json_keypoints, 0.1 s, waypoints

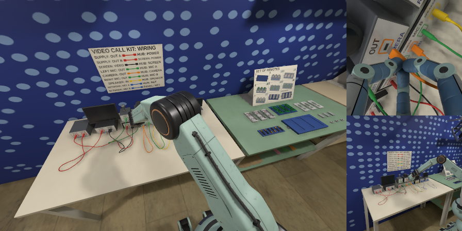R 669 273 129, 67 1 -74, -74 4 -67, 1, tips 0 -10 147, 7 2 143, -8 3 143. Base. Head -14 44. Camera 52 190 731, 70 -17 -69, -24 -97 0
{"arm": {"points": [587.8, 272.1, 217.2, 676.5, 272.6, 135.8, 660.9, 273.3, 121.6], "thumb": [0.0, -10.4, 146.9], "index": [7.0, 2.5, 142.7], "middle": [-7.5, 2.6, 142.7]}, "base": [0.0, 0.0, 0.000], "head": [-0.244, 0.767]}

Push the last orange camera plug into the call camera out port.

{"arm": {"points": [592.1, 272.9, 217.3, 680.5, 273.6, 135.4, 665.7, 274.2, 122.0], "thumb": [0.0, -9.9, 146.8], "index": [-0.8, 0.8, 138.9], "middle": [-0.2, 0.5, 138.9]}, "base": [-0.1, 0.1, 0.000], "head": [-0.235, 0.772]}
